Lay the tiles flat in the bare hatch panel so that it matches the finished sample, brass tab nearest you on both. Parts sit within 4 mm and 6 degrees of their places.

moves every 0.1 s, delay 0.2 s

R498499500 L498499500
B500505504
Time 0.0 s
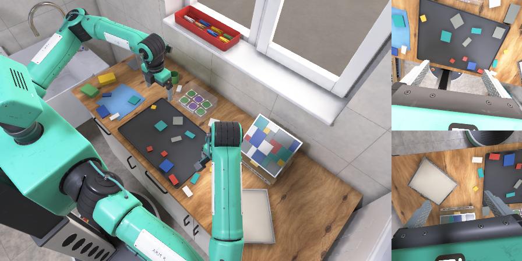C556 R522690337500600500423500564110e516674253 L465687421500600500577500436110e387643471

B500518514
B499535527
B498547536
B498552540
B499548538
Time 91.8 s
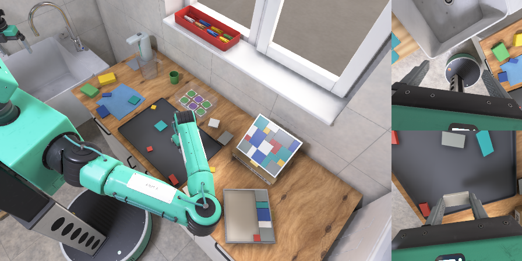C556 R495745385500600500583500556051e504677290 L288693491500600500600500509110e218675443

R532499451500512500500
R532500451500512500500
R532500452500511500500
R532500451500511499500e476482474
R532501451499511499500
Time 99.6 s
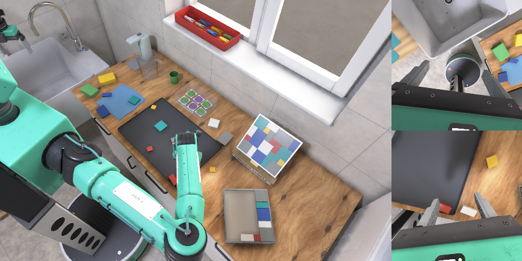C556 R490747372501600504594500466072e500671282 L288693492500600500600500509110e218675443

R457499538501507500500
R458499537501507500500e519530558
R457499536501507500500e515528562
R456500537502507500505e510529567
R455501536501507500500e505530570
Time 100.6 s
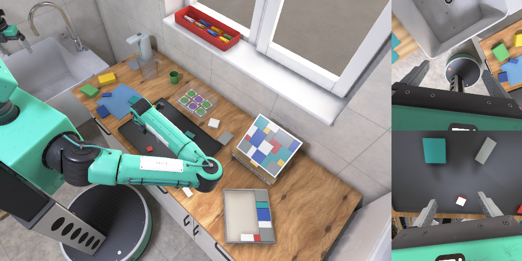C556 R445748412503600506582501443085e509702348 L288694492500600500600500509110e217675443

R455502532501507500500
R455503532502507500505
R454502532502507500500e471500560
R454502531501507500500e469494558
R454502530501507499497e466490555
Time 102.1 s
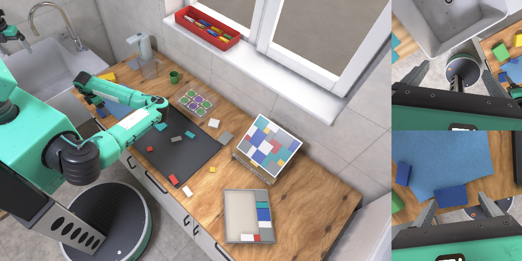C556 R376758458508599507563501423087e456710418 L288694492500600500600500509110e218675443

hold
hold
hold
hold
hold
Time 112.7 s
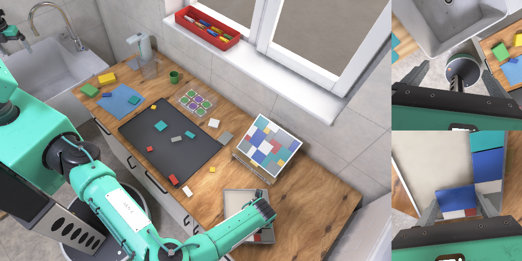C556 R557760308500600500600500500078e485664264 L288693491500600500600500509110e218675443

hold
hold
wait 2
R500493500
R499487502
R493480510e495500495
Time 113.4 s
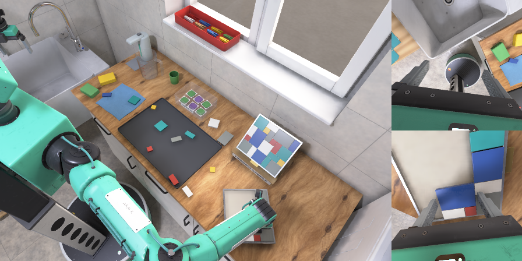C556 R557759308500600500600500500084e485664264 L288693491500600500600500509110e218675443

R486477521500501500500e495500495
R481478535500502500500e499500499
R477483543500503500497e504501504
R478488548500503500500
R479491549500504500496
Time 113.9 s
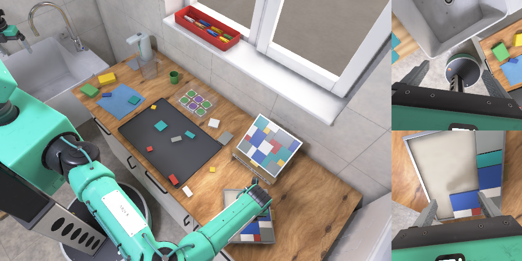C556 R550750321500600500600500497082e484664263 L288693491500600500600500509110e218675443

R480493551500504500500
R481495551500504501497
R482496552500504501500
R483497551500504500497
R484497552500504500500
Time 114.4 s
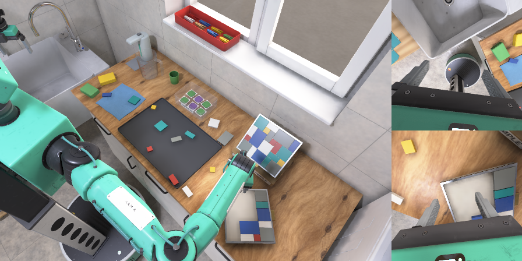C556 R540746347500600500599500490075e492668272 L288693491500600500600500509110e218675444

R485497552501504500497
R486499552501504500500
R487499553500504500496
R488500552500504500500e521513541
R489500553500504500497e519511543
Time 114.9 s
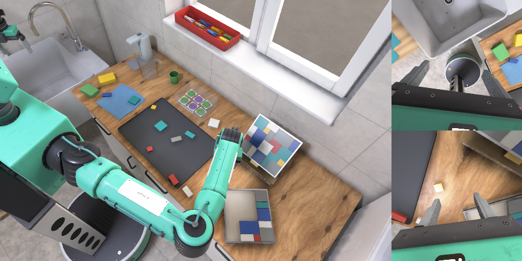C556 R533746375500600500598500482065e503675288 L288693491500600500600500509110e218675443

R490501553501504500500
R490502553500504500500
R491503553500504499500
R492504554500504499500
R493505553501504500500e507510551
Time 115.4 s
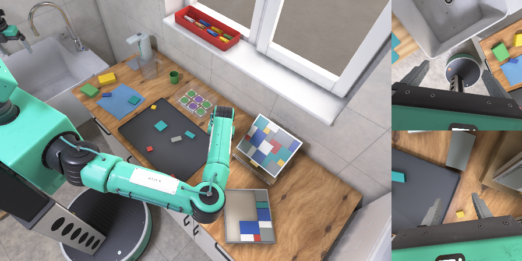C556 R528747403500600499597500475062e512682312 L288693491500600500600500509110e217674443

R494506554501503500503e505509553
R495509553501503499500e502509554
R495514550500503499500
R497519541500503500496
R498524530
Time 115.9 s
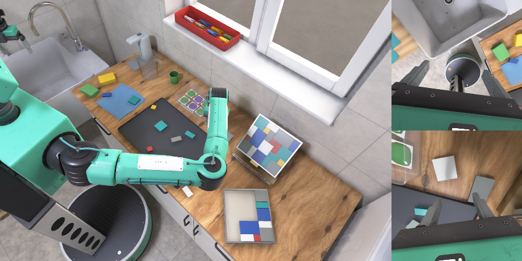C556 R525752431500600500595500469065e513687339 L288693492500600500600500509110e217675443

R499521516
R500515505
R501508498
R500503498
hold
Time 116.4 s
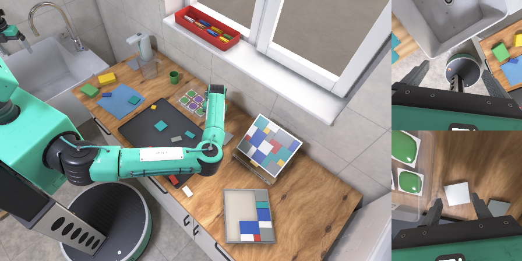C556 R525761439500600499595500468061e512691348 L288694491500600500600500509110e217675443

hold
R501501500501499500500
R502504501
R502506500500499500500
R501507500
R500506500500499500500
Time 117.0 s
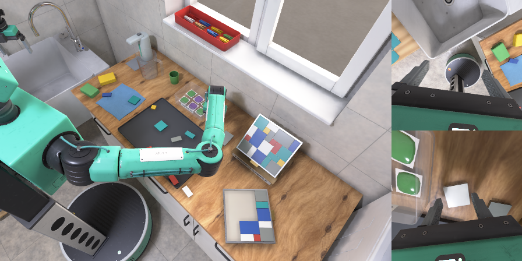C556 R525763440500600500595500469061e511692349 L288694491500600500600500509110e217675443

R500504499
R500502498
hold
hold
R500499499500500500485
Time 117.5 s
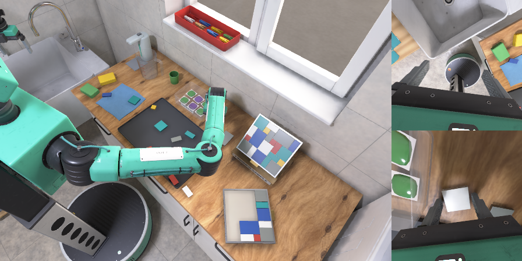C556 R526765440500600500595500470061e511693349 L288694492500600500600500509110e217675443

hold
hold
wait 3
R500493499
R500487497
R500479488
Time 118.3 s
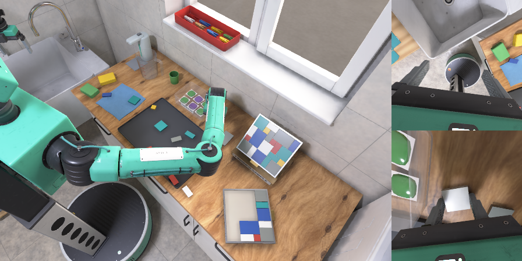C556 R526765440500600500595500470051e511693349 L288694492500600500600500509110e217675443

R500475476500499500500
R502475462500498500500
R503480452500497500500
R505486447500496500500
R507489446500496500500
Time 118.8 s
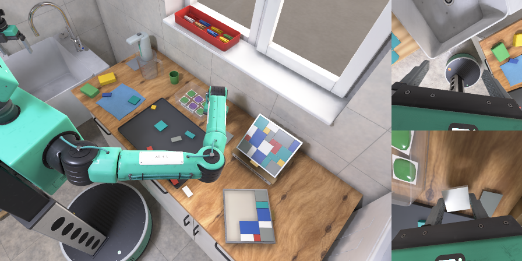C556 R526755429500600500596500472051e513687334 L288694492500600500600500509110e217675443

R508491446500496501500
R509492446500496501500
R509493446499496500500
R510494446499496500500
R511495446500496500500
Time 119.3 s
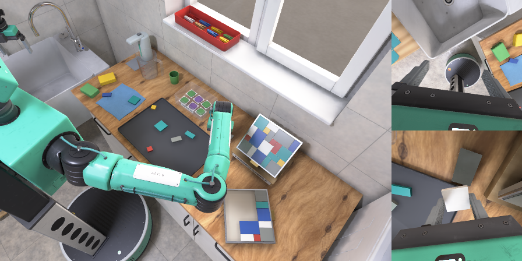C556 R530750401500600500598500479051e511681308 L288693491500600500600500509110e217675443

R512495446500496500500
R513496446500496500500
R514496448500496501500
R515497448500496500500
R516498448499496500500
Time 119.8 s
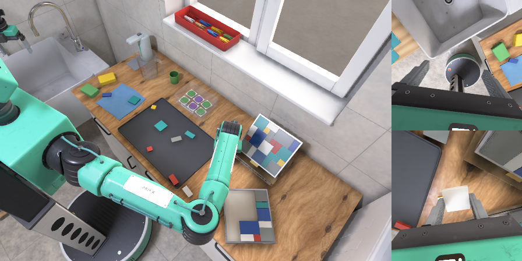C556 R536748373500600500599500486051e502674286 L288693491500600500600500509110e217675443

R517499447500496500500
R519499448500496500500e482491474
R520501448500496500500
R522503450500496500500
R523506451499496500500
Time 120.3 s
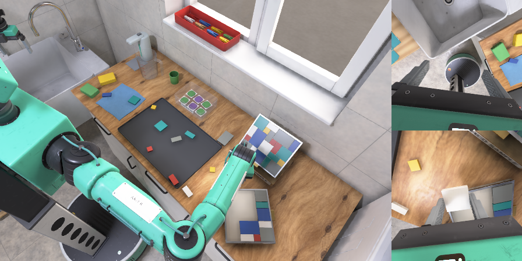C556 R546747347500600500600500493051e493668272 L288693491500600500600500509110e218675443

R524509454499497499500
R521515462500498499500
R517520471
R510519484500499500500
R503514494
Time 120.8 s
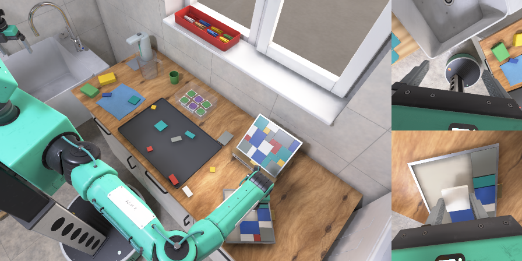C556 R557753324500600500600500499051e490666269 L288693491500600500600500509110e218675443

R500506499
R499501500
hold
hold
hold
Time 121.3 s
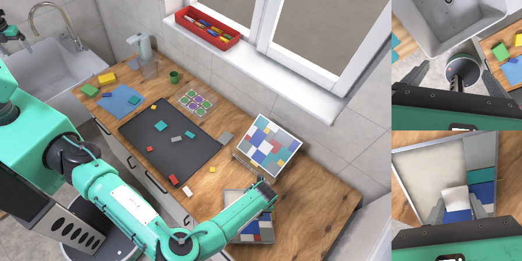C556 R559758322500600500600500500051e491666270 L288693491500600500600500509110e218675443

R499500499
R500502498
R500502498
R499501499
R499500499
R499500499
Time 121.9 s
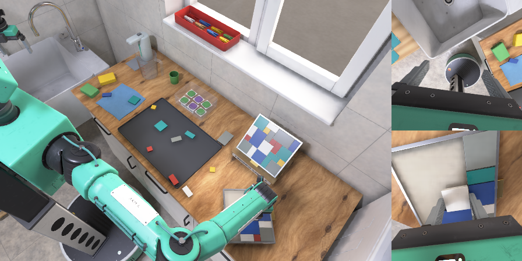C556 R560760321500600500600500500051e491667271 L288693491500600500600500509110e218675443

R500500499
R500500499
R501499498
R501499498
hold
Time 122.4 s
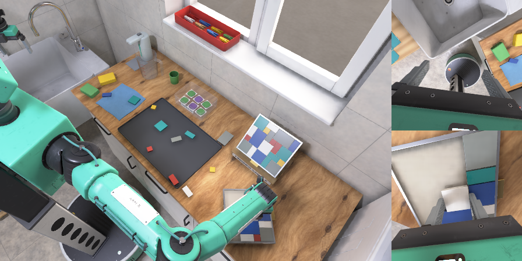C556 R560760321500600500600500500051e491667271 L288693491500600500600500509110e218675443

hold
hold
R499499499500500500515
R499499499500500500507
hold
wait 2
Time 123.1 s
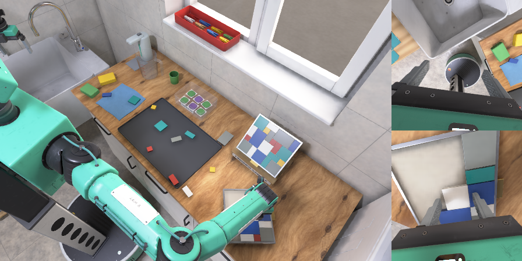C556 R560760321500600500600500500058e492667271 L288693491500600500600500509110e218675443

hold
R499493500
R497487502e496501495
R490481511500498499500
R481479522500496500503
R473481532500492500500
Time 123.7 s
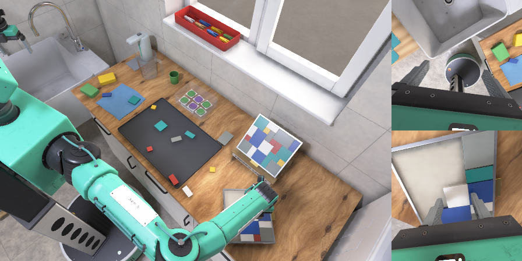C556 R559756322500600500600500501058e490667269 L288693491500600500600500509110e218674443

R468486540500489500492
R466491543500487500500
R466493545500486501496
R466495545500486501500
R467496546501486500496
